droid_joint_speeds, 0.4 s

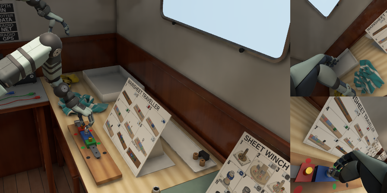R joints 117 -4 37 107 62 7 57, 486 -132 928, 0 0 -100, 72 -69 0, 13, tips 13 26 104, 17 52 106, 3 52 106, -10 50 101. L joints 165 23 34 98 47 -29 -20, 522 194 1279, 0 0 -100, -100 0 0, 81, tips 13 10 103, 18 -89 104, 3 -89 105, -11 -90 102. Torso joints 798. Base. Camera -4 -1205 1660, 55 71 -45, 80 -60 3

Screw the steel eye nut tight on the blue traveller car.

[0.28, 0.63, -0.38, 0.53, -1.32, 0.84, -2.22, 0.83, 0.000, 0.000, 0.000, 0.000, 0.000, 0.000, 0.000, 0.000, 0.000, 0.000, 0.008, 0.004, -0.01, 0.00, 0.00, -0.01, 0.00, 0.00, 0.00, 0.00, 0.000, 0.000, 0.000, 0.000, 0.000, 0.000, 0.000, 0.000, 0.000, 0.000, 0.000, 0.000, 0.000, 0.000, 0.000, 0.000]
